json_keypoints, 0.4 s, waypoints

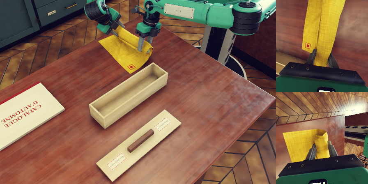R 508 -317 61, -57 13 -81, -79 16 59, 39. L 541 -150 60, 26 -5 -96, -94 21 -27, 40. Camera 1382 396 922, -53 -36 -76, -57 82 1
{"right": {"points": [576.9, -332.8, 157.6, 531.4, -321.7, 43.3, 484.9, -312.4, 77.7]}, "left": {"points": [509.0, -143.6, 175.6, 512.2, -143.9, 51.9, 569.1, -156.4, 68.2]}}

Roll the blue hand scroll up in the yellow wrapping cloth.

{"right": {"points": [576.8, -332.7, 157.8, 529.4, -321.2, 45.0, 487.0, -312.8, 76.3]}, "left": {"points": [528.0, -147.6, 178.4, 512.8, -144.3, 55.8, 570.2, -156.6, 62.5]}}
